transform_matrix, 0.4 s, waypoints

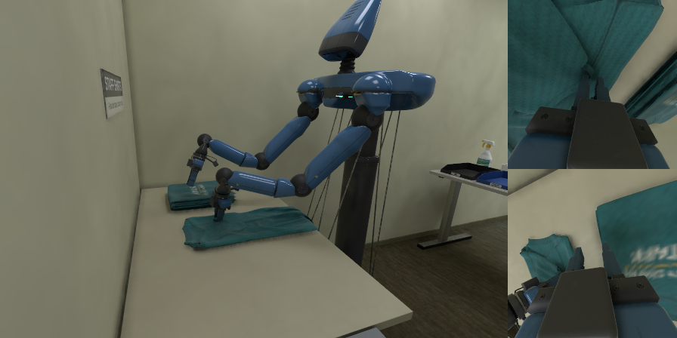R 707 -231 145, 38 22 -90, 0 -97 -24, 36. L 605 -52 34, 6 -31 -95, 27 -91 31, 14. Base. Camera 839 1029 571, -33 -90 -27, -94 34 3
right matrix: 0.927 -0.001 0.376 0.707 -0.090 -0.971 0.220 -0.231 0.365 -0.238 -0.900 0.145; gripper: 0.036
left matrix: 0.961 0.271 0.055 0.605 0.275 -0.910 -0.309 -0.052 -0.034 0.312 -0.949 0.034; gripper: 0.014
base: 0.000 0.000 0.000

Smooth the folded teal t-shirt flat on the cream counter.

left matrix: 0.963 0.264 0.053 0.613 0.267 -0.915 -0.301 -0.036 -0.031 0.304 -0.952 0.071; gripper: 0.017
